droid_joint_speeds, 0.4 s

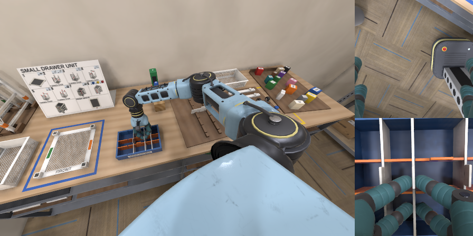R joints 73 32 -93 78 95 -79 -16, 469 -124 826, -25 14 -96, 49 87 0, 1, tips 18 -9 130, 19 8 131, -19 9 131, -19 -8 131. L joints 3 104 18 106 -71 106 -70, 377 427 1142, 0 0 -100, 0 -100 0, 112, tips 19 66 131, 19 -66 131, -19 -66 131, -19 66 131. Torso joints 709. Base. Head -41 53. Camera 109 -48 1401, 45 -40 -80, -66 -75 0

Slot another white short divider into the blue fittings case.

[0.00, 0.00, 0.00, 0.00, 0.00, 0.00, 0.00, 0.92, 0.000, -0.004, -0.001, 0.000, 0.009, 0.000, 0.000, 0.007, 0.001, 0.000, -0.006, -0.001, 0.00, 0.00, 0.00, 0.00, 0.00, 0.00, 0.00, 0.00, 0.000, 0.000, 0.000, 0.000, 0.000, 0.000, 0.000, 0.000, 0.000, 0.000, 0.000, 0.000, 0.000, 0.000, 0.000, 0.000, 0.00, 0.00]
